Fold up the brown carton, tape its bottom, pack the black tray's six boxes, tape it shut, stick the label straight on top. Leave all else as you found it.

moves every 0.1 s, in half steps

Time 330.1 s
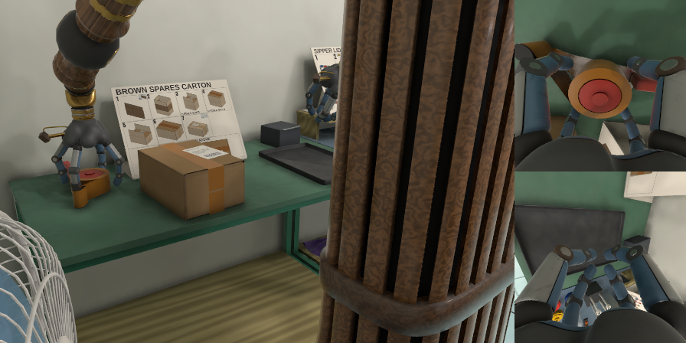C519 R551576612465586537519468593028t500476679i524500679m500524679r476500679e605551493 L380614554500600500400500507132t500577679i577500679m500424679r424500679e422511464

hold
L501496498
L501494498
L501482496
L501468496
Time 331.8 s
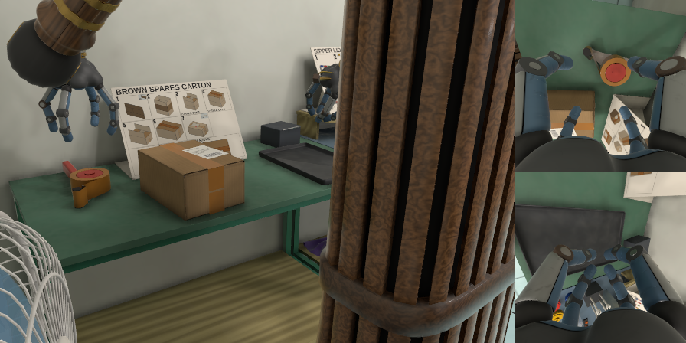C519 R551576612465586537519468593028t500476679i524500679m500524679r476500679e605551493 L384571539499600501400499507133t500577679i577500679m500424679r423500679e413515439

hold
hold
hold
Rt500494500i506500500m500506500r494500500
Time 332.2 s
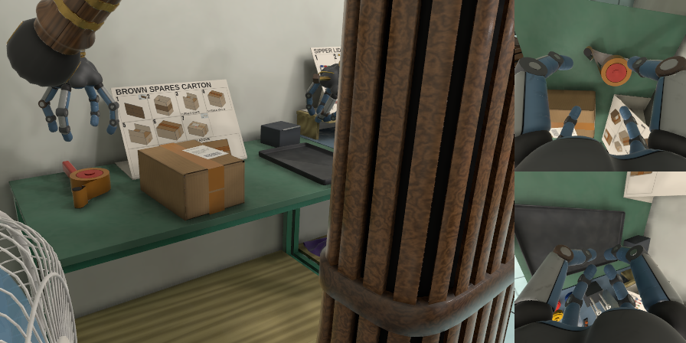C519 R551576612465586537519468593028t500476679i524500679m500524679r476500679e605551493 L384571539500600500400500507133t500577679i577500679m500424679r423500679e413515439

Rt500489500i511500500m500511500r489500500
Rt500484500i516500500m500516500r484500500
Rt500482500i518500500m500518500r482500500
Rt500482500i519500500m500519500r481500500
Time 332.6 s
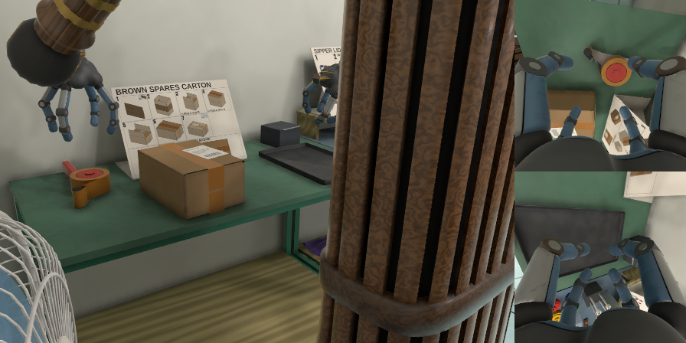C519 R551576612465586537519468593064t500458679i541500678m500541678r459500679e605551493 L384571539500600500400500507133t500577679i577500679m500424679r423500679e413515439

Rt500485500i517500500m500517500r483500500
hold
hold
hold
hold
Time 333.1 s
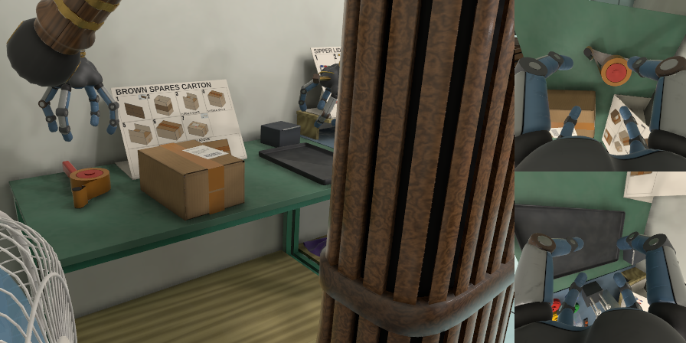C519 R551576612465586537519468593090t500446679i555500678m500555679r445500679e605551493 L384571539500600500400500507133t500577679i577500679m500424679r423500679e413515439

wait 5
R504498498
hold
hold
hold
